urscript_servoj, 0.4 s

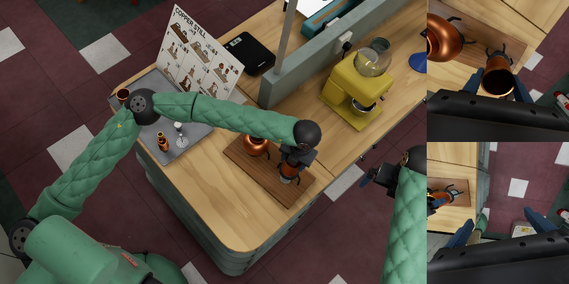R joints -10 120 26 88 119 -104 11, 639 -651 341, 0 0 -100, 0 -100 0, 110. L joints 114 -11 -93 68 -65 91 -107, 687 -392 173, 0 0 -100, -11 -99 0, 60. Torso joints 480. Camera 148 -387 1291, 39 22 -90, 47 -88 -1
servoj([-0.1714, 2.0864, 0.4586, 1.5399, 2.0790, -1.8096, 0.1964]) # right
rq_move(0) # right
servoj([1.9919, -0.1974, -1.6304, 1.1887, -1.1407, 1.5864, -1.8706]) # left
rq_move(117) # left
set_torso([0.480])

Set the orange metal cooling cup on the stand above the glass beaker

servoj([1.9930, -0.1977, -1.6554, 1.2006, -1.1298, 1.5617, -1.6707]) # left
rq_move(144) # left
